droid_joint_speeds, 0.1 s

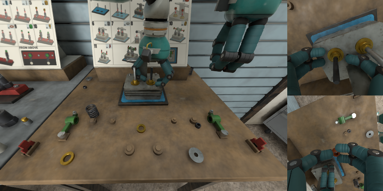R joints 80 61 -66 114 89 -90 -93, 408 -171 155, 0 0 -100, -96 28 0, 4, tips 0 -12 129, 12 8 131, -12 10 131. L joints 84 20 -71 72 76 -87 -44, 487 -27 65, 2 2 -100, 37 93 3, 36, tips 0 27 130, 12 -25 131, -12 -26 131. Torso joints 485. Base. Head 0 40. Camera 193 0 251, 77 0 -64, 0 -100 0

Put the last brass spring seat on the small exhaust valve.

[0.00, 0.00, 0.00, 0.00, 0.00, 0.00, 0.00, 1.00, 0.000, 0.000, 0.000, 0.000, 0.000, 0.000, 0.000, 0.000, 0.000, 0.02, 0.01, 0.01, 0.02, 0.02, -0.02, 0.01, 0.71, 0.000, 0.000, 0.000, 0.000, 0.000, 0.000, 0.000, 0.000, 0.000, 0.000, 0.000, 0.000, 0.00, 0.00, 0.00]
